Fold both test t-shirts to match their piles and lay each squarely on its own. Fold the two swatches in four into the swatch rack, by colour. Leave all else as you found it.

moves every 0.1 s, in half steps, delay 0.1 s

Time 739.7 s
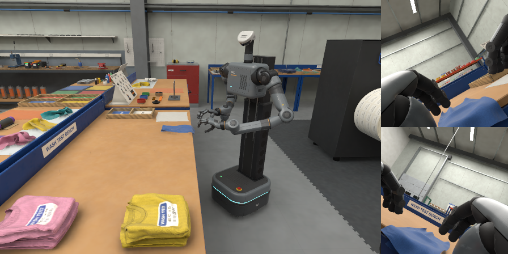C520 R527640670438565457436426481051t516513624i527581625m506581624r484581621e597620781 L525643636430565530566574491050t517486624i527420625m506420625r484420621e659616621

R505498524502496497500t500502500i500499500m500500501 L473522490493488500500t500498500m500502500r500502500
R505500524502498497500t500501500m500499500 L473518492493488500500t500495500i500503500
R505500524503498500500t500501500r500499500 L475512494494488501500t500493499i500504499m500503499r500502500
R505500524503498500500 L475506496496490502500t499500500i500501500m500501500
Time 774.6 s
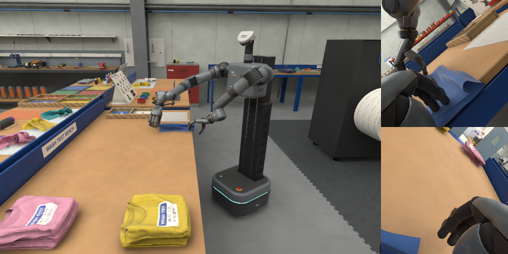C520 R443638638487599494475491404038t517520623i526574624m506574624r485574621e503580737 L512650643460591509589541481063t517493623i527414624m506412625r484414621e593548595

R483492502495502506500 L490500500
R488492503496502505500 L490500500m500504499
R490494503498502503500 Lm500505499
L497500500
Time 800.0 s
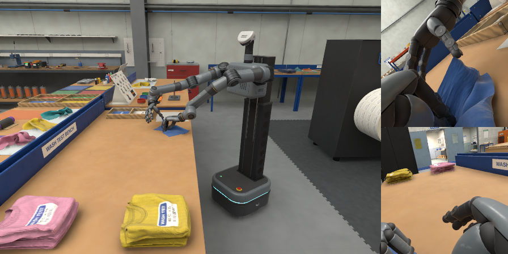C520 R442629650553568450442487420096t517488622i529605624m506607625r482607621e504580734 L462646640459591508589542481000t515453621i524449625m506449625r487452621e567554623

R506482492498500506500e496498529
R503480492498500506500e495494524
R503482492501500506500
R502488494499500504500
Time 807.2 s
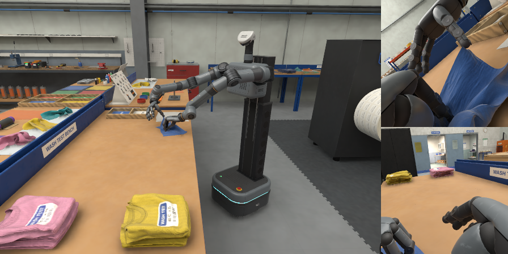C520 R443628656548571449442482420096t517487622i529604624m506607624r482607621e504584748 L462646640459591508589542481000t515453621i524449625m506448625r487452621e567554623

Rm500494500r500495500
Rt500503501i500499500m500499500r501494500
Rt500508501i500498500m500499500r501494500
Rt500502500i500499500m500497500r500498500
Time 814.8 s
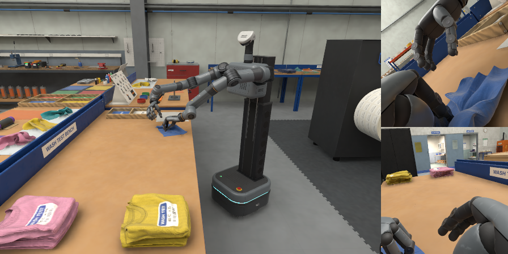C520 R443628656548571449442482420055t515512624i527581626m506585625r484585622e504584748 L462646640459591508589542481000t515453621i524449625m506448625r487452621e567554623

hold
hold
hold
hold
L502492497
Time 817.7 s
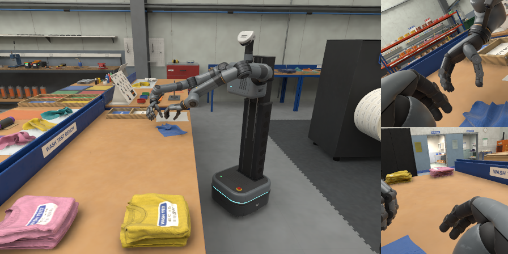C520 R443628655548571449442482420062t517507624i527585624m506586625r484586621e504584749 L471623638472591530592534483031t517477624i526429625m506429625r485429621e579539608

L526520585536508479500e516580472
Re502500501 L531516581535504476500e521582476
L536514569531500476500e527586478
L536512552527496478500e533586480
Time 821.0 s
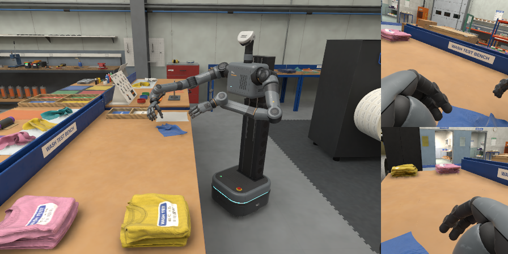C520 R445628651545578457450482416056t517511624i527583624m506585625r484584621e504582746 L508615634435564540559509580031t517477624i526429625m506429625r485429621e636608606

R522500457515482524500t501509499i500494500m500496499r500496500
R524504458515482524500t500502500i500497500m500496500
R524504458515482524500t500506500i500496500m500497500r500496500e498480473
R524504461513484522500t500499500i500499500
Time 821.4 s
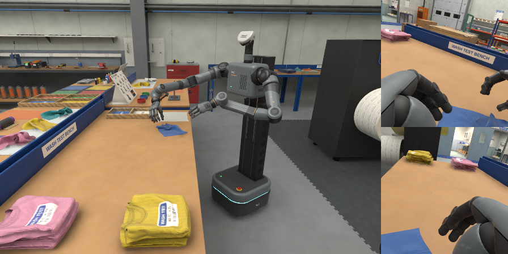C520 R450629642535589471464485408047t517516623i526579624m506581624r484581621e503580740 L508615634435564540559509580031t517477624i526429625m506429625r485429621e636608606

R524504461513484522500t500502500i500498500r500497500
R526506459513482522500t500508499i500495500m500497500
R526506459513482522500t500501500i500497500m500495500r500497499
R530518457510482523500t500504500i500498500m500498500
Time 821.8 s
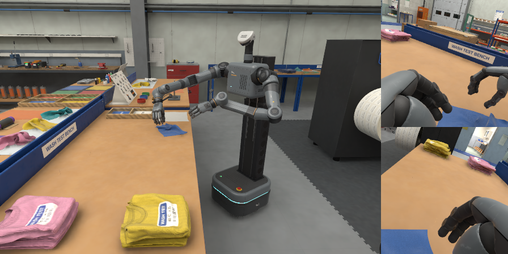C520 R455630634522596485479489403039t517521623i526575624m506578624r485577621e503577734 L508615634435564540559509580031t517477624i526429625m506429625r485429621e636608606

R532526454506482522500t500498500i500499500m500499500r500497500
R531534456503482522500t500501500
R525536464503482522500t500505500i500497500m500498500r500498500
R518532476504484518500t500499500i500501500m500499500
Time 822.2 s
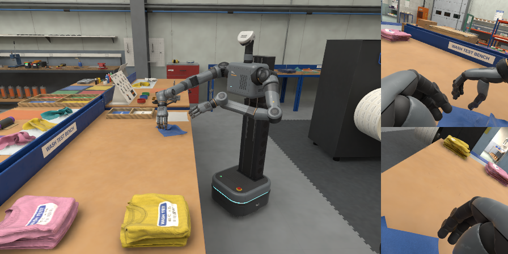C520 R461637625507599491494492401037t517521623i526573624m506576624r485574621e505578726 L508615634435564540559509580031t517477624i526429625m506429625r485429621e636608606

R511528486502488514500t500505500i500497500m500498500
R505524494501494508500t500497500i500500501m500497500
R501524498
R499520502i500501500
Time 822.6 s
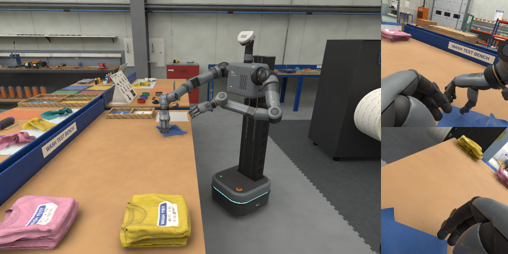C520 R463643622499600493502493400033t517523623i526572625m506573624r485573621e508580722 L508615634435564540559509580031t517477624i526429625m506429625r485429621e636608606

R499518502
R499512502
R500508500
L500500500
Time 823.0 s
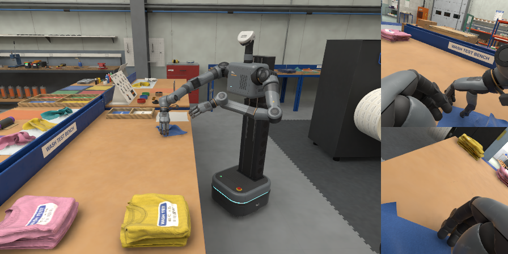C520 R462645622499600493502493400035t517521623i526573625m506572624r485573621e509581720 L508614634435564540559509580031t517477624i526429625m506429625r485429621e636608606

Rt499500501
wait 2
R500510500t500502500i500498500m500498500r500498500
R501510498497500500500t500506499i500497500m500499500r501493500
R501510496t501516496i499492498m500496499
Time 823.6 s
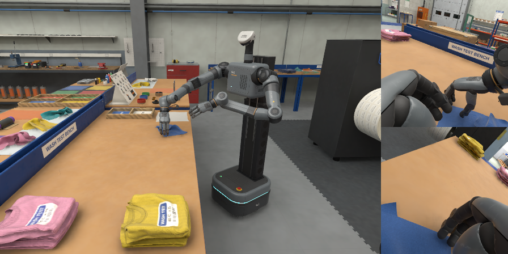C520 R462645622499600494502494400035t517521624i526572625m506572624r485573621e509581720 L508614634435564540559509580031t517477624i526429625m506429625r485429621e636608606

R501510496t502520495i499490498m500495499
R501508496497500498500t503525492i499486496m500492498r500498500
R501502496496500499500t502518494i499489497m500493498r500497500
R501500498496500499500t501513495i499491497m500493498r500496500
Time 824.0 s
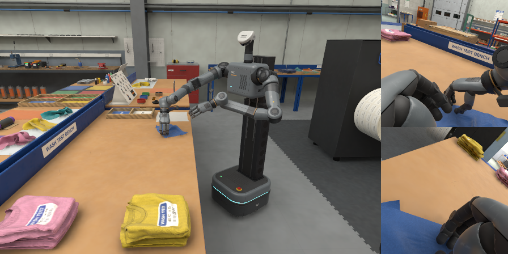C520 R462646621499600492502492400005t518541619i525561622m506566623r486566621e509581719 L508615634435564540559509580031t517477624i526429625m506429625r485429621e636608606

R500500500496500499500t500506499i500494499m500495500r500495500
R498500499496500499500t498484507i500504503m500501503r500498500
R500498497497500500500t499488505i500505502m500504502r500497500
R502498497496500502500t500501501i500499500m500500501r500497500
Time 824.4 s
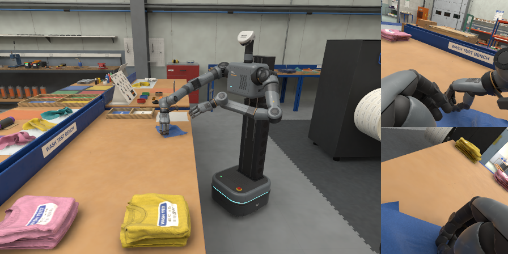C520 R462646620500599489502489401000t518546619i525558623m506560623r486562621e509582720 L508614634435564540559509580031t517477624i526429625m506429625r485429621e636608606

R501502498494500501500t499496503i500498501m500496501r500496500
Ri500498501m500497501
R501502496496500499500t499497502i500498501m500496500r500496500
R501506496496500499500t500501501i500495500m500495500r500495500
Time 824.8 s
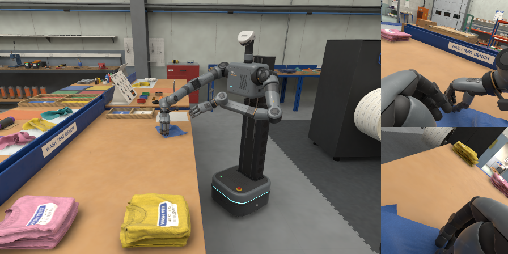C520 R463646620499599486502486401001t517541623i525559625m506559625r486558621e509583721 L508614634435564540559509580031t517477624i526429625m506429625r485429621e636608606

R500506497496500499500m500495500r500495500
Rt500503500i499495500m500495500r500495500
Rt500503500i500495500m500495500r500495500
Rt500504501i499494500m500495500r500495500
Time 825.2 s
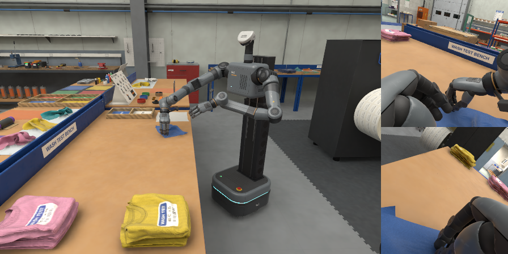C520 R463645619499598483502483402000t517542623i524555625m506554625r487552621e509583721 L508614634435564540559509580031t517477624i526429625m506429625r485429621e636608606

Rt500504500m500499500
Rt501511496i499490497m500495498
Rt503523490i499484494m500491496
Rt505534483i498478490m500488494
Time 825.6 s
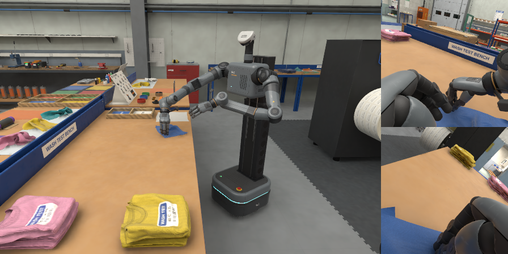C520 R463645619499598483502483402000t517543625i524552626m506552625r487547621e509583721 L508614634435564540559509580031t517477624i526429625m506429625r485429621e636608606

Rt506534482i498477489m500488494
hold
hold
R501498498503500500500
R500492497504500501500t506532483i498478490m500489494
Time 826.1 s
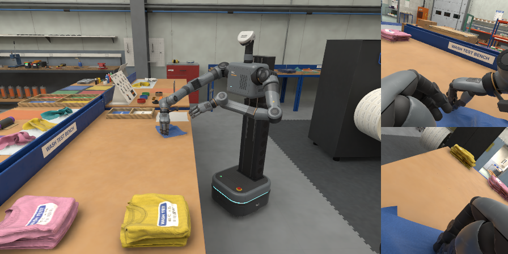C520 R463646619500599483502483401000t515546623i524551625m506550625r487547621e509583721 L508614634435564540559509580031t517477624i526429625m506429625r485429621e636608606

R499482494507502500500t505523489i499486494m500493495r500503500
R501478496510502500500t503509496i500494497m500497497
R501482496510502500500t502493500i500505500m500508501r499510501
R501492496510502500500t501498500i500503501m500501500r500502500
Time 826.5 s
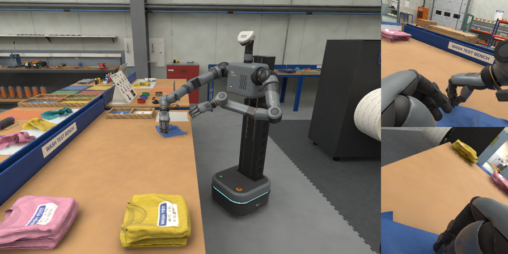C520 R463642618499599489501489401000t516544623i524552625m506551625r487550621e509581720 L508614634435564540559509580031t517477624i526429625m506429625r485429621e636608606

R503496492510502500500t501493501i500504500m500505500r499506500
R503500492509502502500t500497500i500501499m500501499r500501499
R503500492507502500500t500492500i501507500m500507500r499507500
R502502497506502499500t500488500i501511499m500511500r499508500
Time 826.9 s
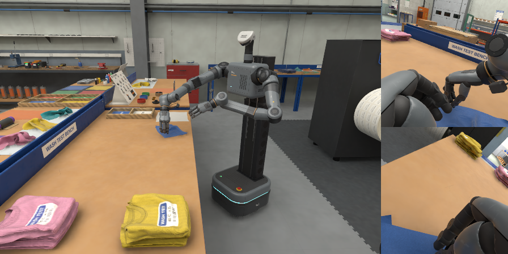C520 R463642617499600496499496400000t517538624i524555626m506555625r487556621e510578715 L508615634435564540559509580031t517477624i526429625m506429625r485429621e636608606

R502508497t500484500i502517500m500512500r499513500
R501514498t500487500i501511499m500512500
R500516500m500508500r499509500
R499516502t500497500
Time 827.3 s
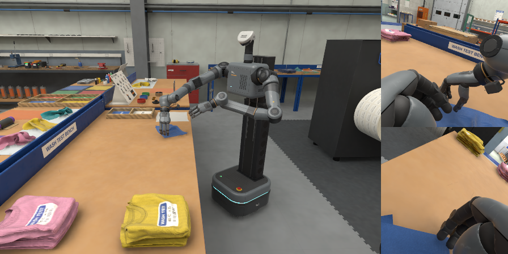C520 R463644616499600497499497400032t517522624i526571625m506570625r485569621e511578713 L508615634435564540559509580031t517477624i526429625m506429625r485429621e636608606

R500512500
R500510500
R502508501
hold
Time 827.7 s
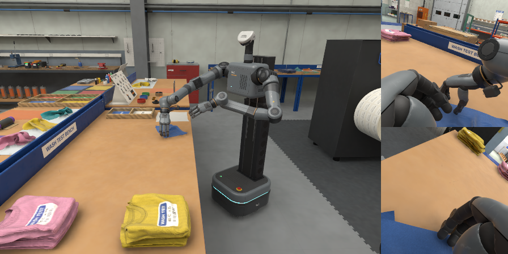C520 R463646616499600497499497400035t516521624i526572625m506573625r485573621e513579711 L508614634435564540559509580031t517477624i526429625m506429625r485429621e636608606

hold
R500508500t501502500i500498500m500498500r500498500
R501508498t501507499i500497499r501494500
Rt502516497i499492498m500496499
R500508497t502521495i499490497m500495498r500496500
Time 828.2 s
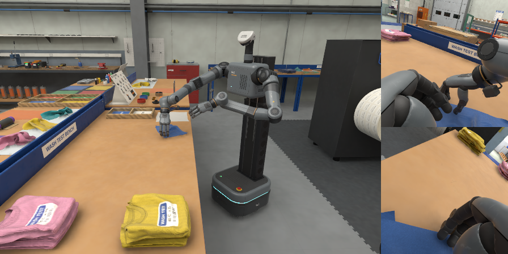C520 R463646616499600498499498400032t516522623i526571625m506571625r485570621e513579711 L508614634435564540559509580031t517477624i526429625m506429625r485429621e636608606

R500506497497500500500t503526491i499486496m500492497r500497500
Rt503523491i499487496m500492498r500497500
Rt502515494i499490498m500493499r500497500
R500500500t502511495i499489497m500495499r500496500
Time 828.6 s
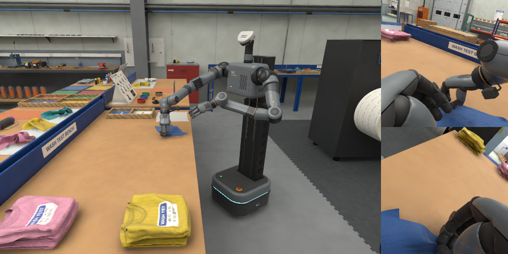C520 R463646616499600497499497400000t518546617i525559622m506563622r486565621e513579711 L508615634435564541559509580031t517477624i526429625m506429625r485429621e636608606

R500502497498500499500t502510496i499488497m500496500r500495500
R500502497t502512495i499487496m500496500r500495500
R500502497497500500500i499487496r500496500
Rt502514494i499485495m500496500r500496500
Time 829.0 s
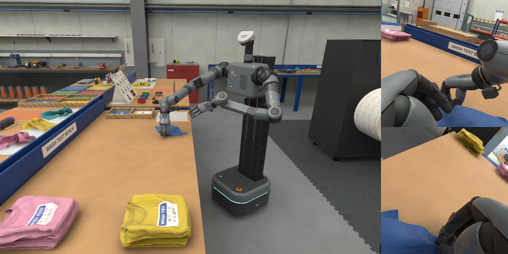C520 R463646615499600496499496400000t518548618i525558623m506557622r486560621e513579710 L508614634435564540559509580031t517477624i526429625m506429625r485429621e636608606

Rr500497500
R501504498498500499500t503515493i499484494m500496499r500497500
Rt503517491i499483493m500495498r500497500
R501504498499500502500t504518491
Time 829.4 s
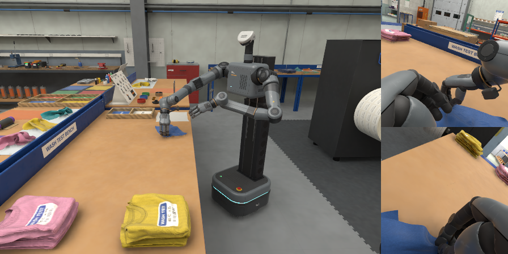C520 R463646615499600494499494400000t517549619i524557624m506555622r487556621e513579711 L508614634435564540559509580031t517477624i526429625m506429625r485429621e636608606

R501504498499500502500i499483493r500498500
R500504500m500496499
Rt504518490m500495498r500499500
Rt504519490i499482493r500499500
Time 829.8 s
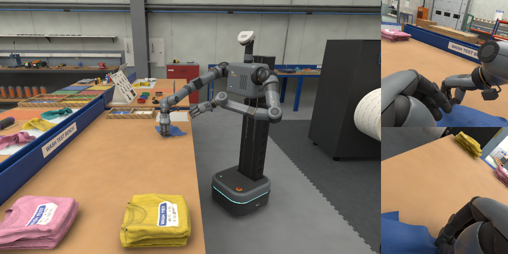C520 R463646615499600493499493400000t517549619i524556624m506554622r487553621e513580711 L508614634435564540559509580031t517477624i526429625m506429625r485429621e636608606

Rr500499500
Rm500495498r500499500
Rm500494498r500499500
Rt505518490i499484492r500499500
Ri499483492m500493497
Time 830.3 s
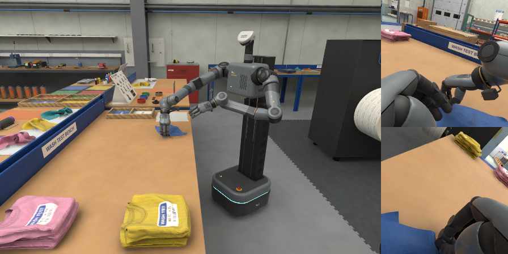C520 R463646615499600493499493400000t516550619i524554624m506554623r487552621e513580711 L508614634435564540559509580031t517477624i526429625m506429625r485429621e636608606

R499502502r500499500
R499496502e495492504
R499486502e489488512
R499474504
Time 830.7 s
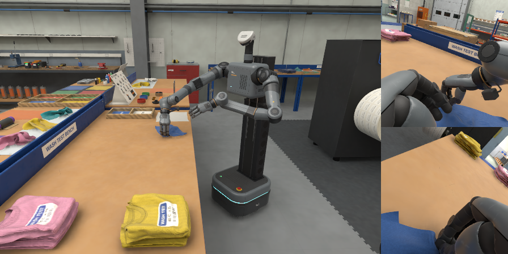C520 R463645615499600493499493400000t516550619i524554624m506554623r487551621e512578712 L508614634435564540559509580031t517477624i526429625m506429625r485429621e636608606

R501468506500502500500
R498466506
R497464508
R497462510501500498500r500501500
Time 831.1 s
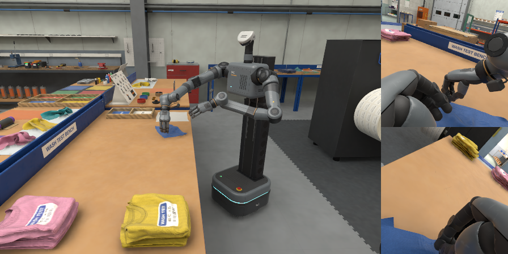C520 R463640616499600493498493400000t516550619i524554624m506554623r487551621e509577716 L508614634435564540559509580031t517477624i526429625m506429625r485429621e636608605

R496460512501502498500
R495458514501502498500
R494456515501502496500
R490454520500502493500
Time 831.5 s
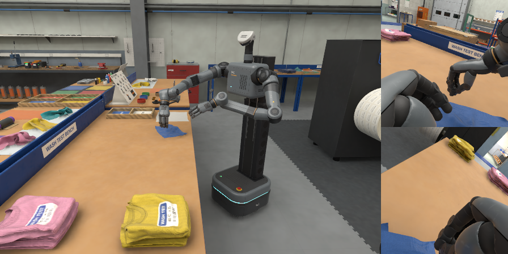C520 R462631618499600494497494400000t516550619i524554624m506554623r487551621e506574721 L508615634435564541559509580031t517477624i526429625m506429625r485429621e636608605

R490452527500502493500
R489448532500502493500
R488446533500504493500
R485444534500504493500
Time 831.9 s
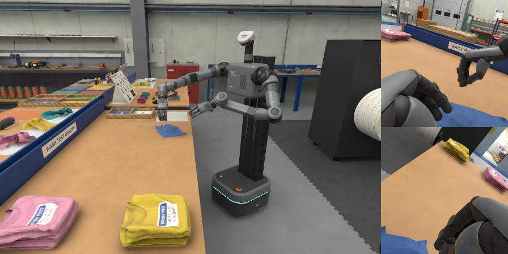C520 R460620624504600494494494400000t516550619i524554624m506554623r487552621e503571727 L508615634435564541559509580031t517477624i526429625m506429625r485429621e636608605

R484442535500502493500
R485442534500502493500e489470522
R487442530502502494500
R488444529502504494500
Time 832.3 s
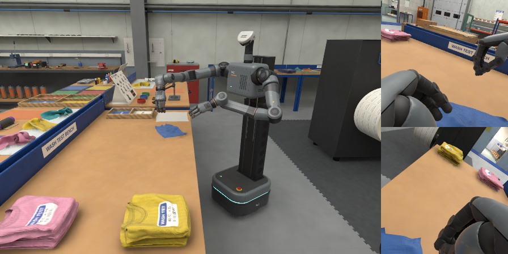C520 R457608631509599494492495400000t516550619i524554624m506554623r487552621e501565733 L508615634435564541559509580031t517477624i526429625m506429625r485429621e636608605

R491444526502504491500
R490442523500502490500
R492444521502502491500
R492444521502504491500
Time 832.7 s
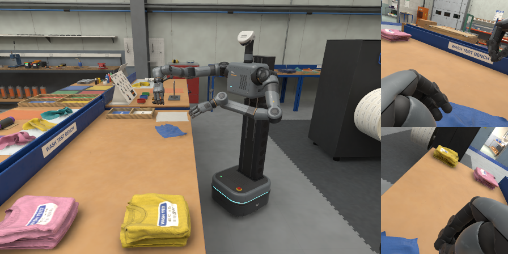C520 R455596637514599494489496401000t516550619i524554624m506554623r487552621e499560735 L508615634435564541559509580031t517477624i526429625m506429625r485429621e636608606

R493442520502504491500
R493442520500502493500
R494440518499502492500
R494442515500504490500e502468494
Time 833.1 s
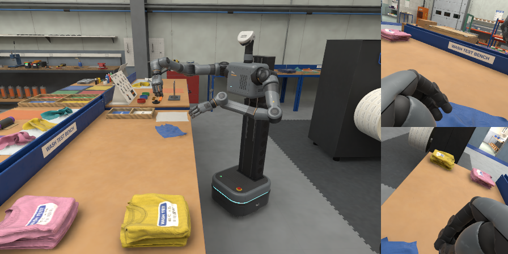C520 R453583641520598495487497401000t516550619i524554624m506554623r487552621e499555736 L508615634435564540559509580031t517477624i526429625m506429625r485429621e636608606

R494440515502504491500e501464488
R496440515502504491500e503466490
R499448512500502493500
R497460510502502494500
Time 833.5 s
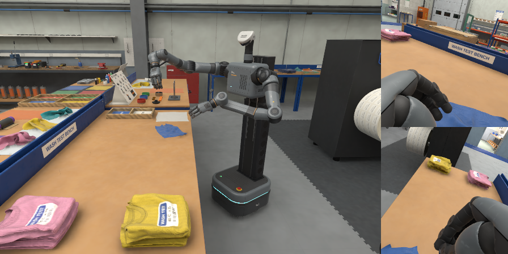C520 R452570644527596494484498401000t516550619i524554624m506554623r487552621e499548734 L508615634435564540559509580031t517477624i526429625m506429625r485429621e636608606

R500476507501502496500
R500488503
hold
R500500500
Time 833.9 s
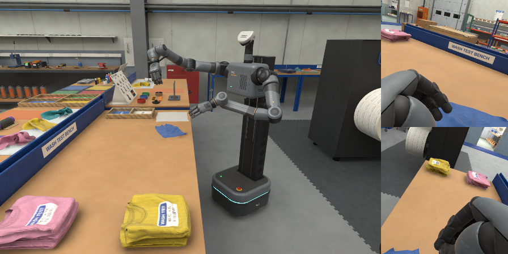C520 R452564646529595494482499402000t516550619i524554624m506554623r487552621e500545733 L508615634435564540559509580031t517477624i526429625m506429625r485429621e636608606

hold
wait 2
R502500501
hold
R502498501
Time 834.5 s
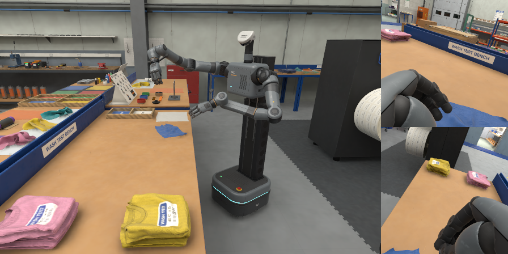C520 R452564646529595494482499402000t516550619i524554624m506554623r487552621e500545733 L508615634435564540559509580031t517477624i526429625m506429625r485429621e636608606

hold
hold
R500500503t504516492i499485493m500494497 L490502493496504495500i500501500r500501500
R499500504498502499500t504512494i499487494m500496498 L478506483494508491500t500499500m500501500
R498504509498504496500t503506497i499491496m500497499r500502500 L464508475491512486500
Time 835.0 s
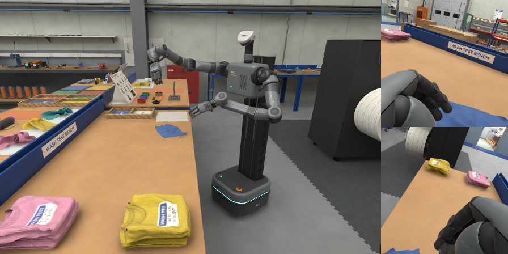C520 R452564646529595494482499402000t516550619i524554624m506554623r487552621e500545733 L507615634436565541560509580031t517477624i526429625m506429625r485429621e635607605

R499506512498504496500t502494502i500498499m500502500r500505500 L455510474490516480500i500502500r500501500
R501510516498504496500t501485504i500504500m500505501r499508500 L453510472487518478500i500501500m500501500r500501500
R501514518496504495500t501486504 L454510471487518478500i500502500r500502500e442444471
R501514518496504495500t500487503i500505500m500506501r500505500 L456512475487518478500t500499500m500501500e441446478
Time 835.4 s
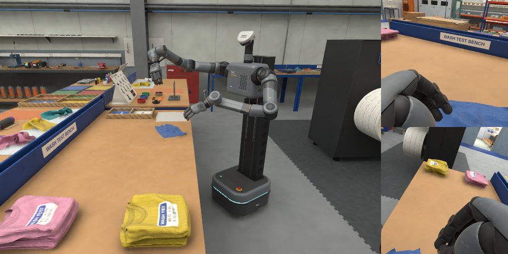C520 R452565649532594492480498402000t517546620i524556624m506556623r487556621e499547738 L498618628450576542569506572028t517476624i526431625m506430625r485430621e624599598

R502516521498504496500t500493502i500504501r500503500 L455514476488518479500t500498500m500502500e437452488
R503518522498504496500t500495501i500504501m500504501r500503500 L456518479488518479500t500496499i500503499r500501500
R502520524496506495500t500496500i500503500r500503500 L456518482487518478500t500498500i500501500r500501500
R502522524496504495500t500496500i500503500m500503500r500503500 L456520485487518478500t500497500i500503500
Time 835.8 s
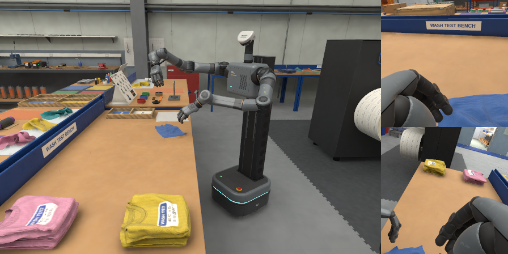C520 R453569653534593489476497403013t517532624i525561625m506562624r486562621e498551745 L489621623470586540579500561025t517474623i525433625m506432625r486432621e611588595

R504524525498504496500t500498500m500501500 L452520487487518478500t500500501i500500501m500501500r500501500
R504526528498506493500t500496500i500504500m500504500r500504500 L453522490487518480500i500500499
R504530531494508491500t500498500i500503500m500502500r500503500 L450524493486518482500i500499500m500501500r500501500
R504542538491508488500t500495500i500505500m500505500r500505500 L448528493484516481500
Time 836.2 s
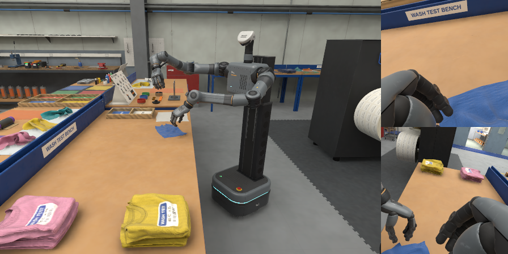C520 R454574658537592485472496404019t517529624i525565625m506565625r486565621e498555753 L480626619490593535586491550022t517473624i525434625m506433625r486433621e595581600

R503552542491510486500t500498500i500502500m500502500r500502500e513526560 L444528495483516482500t500499499i500501500r500501500
R501558546491510486500t500495500i500504500m500505500r500504500e514524555 L447530498485516484500i500501500
R502558541491510486500t500498500i500502500m500502500r500502500e514526548 L454530498485516484500
R503546532491510488500t500496500i500504500m500504500r500504500 L470530500485514486500
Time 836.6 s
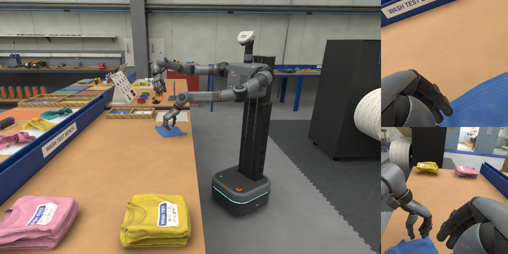C520 R454585667544586476465492407028t517525624i526569625m506569625r485569621e501560765 L468633618508597524590483539021t517472623i525434625m506434625r486434621e577575614

R504536525493508490500t500497500 L484530501487512490500
R502526517496504492500 L494528498494506495500
R500522510498502493500 L500528500497502498500
R500518507498502496500 L505532504498500499500e482496547
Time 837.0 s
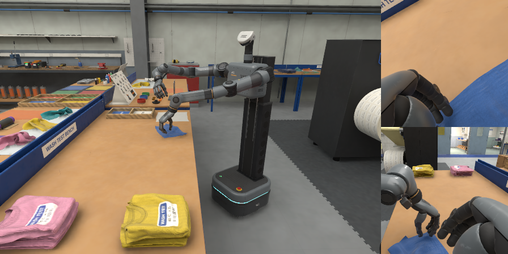C520 R455593672549581469459490409035t517521623i526573625m506573625r485573621e503565771 L464639618518597516592478533021t517472623i525434625m506434625r486434621e566572632

R501516506498504496500 L502522501e488488543
R501508506 L496506495498500503500e495488506
R499504504500502497500 L498502496e507494468
L504504498
